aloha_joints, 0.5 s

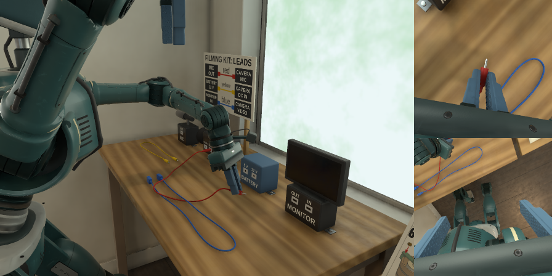R joints 148 32 -96 88 -40 115 -115, 322 -144 498, 0 0 -100, 0 -100 0, 110. L joints 87 17 -95 89 78 -66 27, 510 -30 93, 23 -25 -94, -74 -68 0, 10. Torso joints 340. Base. Camera 204 -775 501, 27 91 -31, 96 -28 0
[1.522, 0.299, -1.654, 1.555, 1.370, -1.156, 0.472, 0.09, 2.579, 0.566, -1.671, 1.532, -0.690, 2.009, -2.011, 1.00, 0.340, 0.000, 0.000, 0.000]

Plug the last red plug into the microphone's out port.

[1.525, 0.316, -1.651, 1.571, 1.366, -1.159, 0.479, 0.00, 2.579, 0.566, -1.671, 1.533, -0.690, 2.008, -2.011, 1.00, 0.340, 0.000, 0.000, 0.000]
